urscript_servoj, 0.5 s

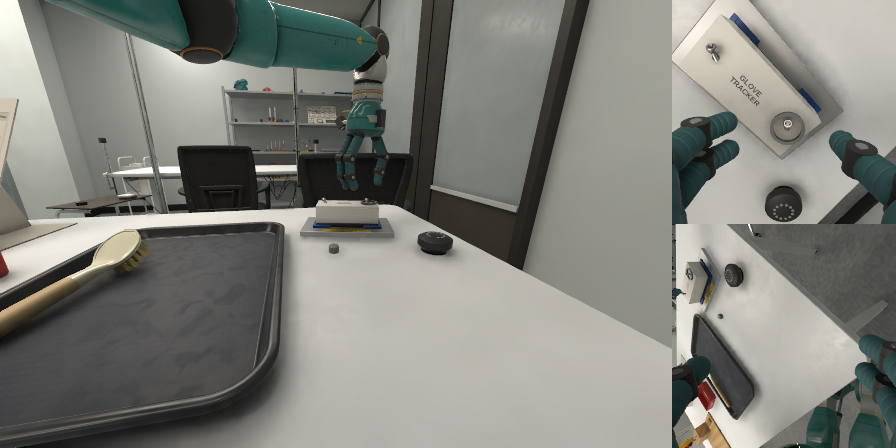R joints 155 116 -119 124 -53 59 -41, 436 -257 960, 23 60 -77, -27 -72 -64, 109, tips 0 -64 145, 12 63 146, -12 62 147. L joints 114 42 -66 46 -95 96 3, 683 178 860, 0 0 -100, 89 -45 0, 68, tips 0 43 145, 12 -42 147, -12 -42 146. Torso joints 357. Base. Head 22 17. Camera 178 36 923, 88 36 -29, 38 -92 0
servoj([2.7066, 2.0264, -2.0753, 2.1597, -0.9228, 1.0214, -0.7069]) # right
rq_move(34) # right
set_thumb([0.000, -0.064, 0.145]) # right
set_index([0.012, 0.063, 0.146]) # right
set_middle([-0.012, 0.062, 0.147]) # right
servoj([1.9870, 0.7256, -1.1480, 0.8106, -1.6625, 1.6797, 0.0506]) # left
rq_move(118) # left
set_thumb([0.000, 0.043, 0.145]) # left
set_index([0.012, -0.042, 0.147]) # left
set_middle([-0.012, -0.042, 0.146]) # left
set_torso([0.357])
set_base([0.000, 0.000, 0.0000])
set_head([0.3905, 0.2987])

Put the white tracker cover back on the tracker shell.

rq_move(33) # right
set_index([0.012, 0.063, 0.147]) # right
servoj([1.9950, 0.7041, -1.1545, 0.7807, -1.6615, 1.6758, -0.1273]) # left
rq_move(116) # left
set_thumb([0.000, 0.044, 0.145]) # left
set_index([0.012, -0.043, 0.147]) # left
set_base([0.000, 0.000, 0.0001])
set_head([0.3934, 0.2974])
